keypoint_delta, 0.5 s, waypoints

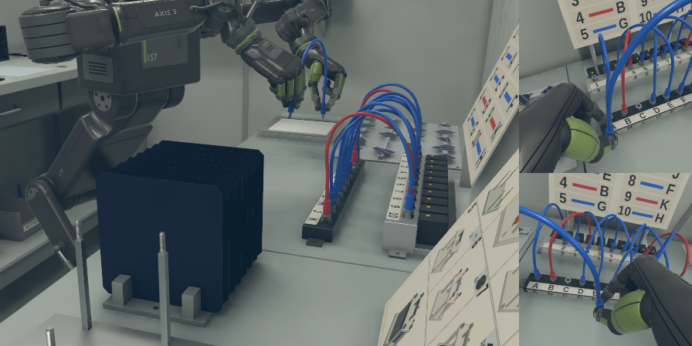R 65 209 1111, 22 91 35, 85 0 -53, 0, tips 15 37 124, 16 58 126, 6 45 63, -10 43 56, -22 42 50. L 149 247 1274, -13 89 -45, -95 2 31, 0, tips 15 -36 124, 16 -56 125, 7 -45 62, -10 -42 56, -22 -42 51. Base. Camera 391, 1 31 95, 100 -2 0

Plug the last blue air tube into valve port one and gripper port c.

R508520512527467544527468544t501511496i502489497m500500500r500500500l500500500 L519480532489474461489475462t502482494i503517493m500500500r500500500l501500500 B500500500
